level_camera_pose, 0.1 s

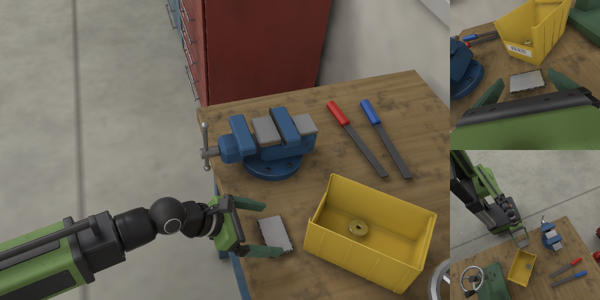R 91 846 504, 81 54 21, 25 0 -97, 110. Camera 1776, 0 75 66, 100 1 0
R523711376581554521525500403110

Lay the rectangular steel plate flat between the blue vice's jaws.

R526715377578560520525500403110
